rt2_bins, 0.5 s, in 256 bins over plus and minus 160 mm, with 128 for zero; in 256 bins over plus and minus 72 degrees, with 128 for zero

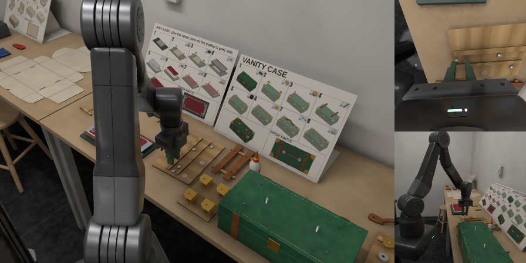R 326 312 60, 0 0 -100, 90 45 0, 21. Base. Camera 8 -428 834, 37 68 -64, 88 -48 0

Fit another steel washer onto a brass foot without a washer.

0 139 99 116 129 128 127 207 128 128 128
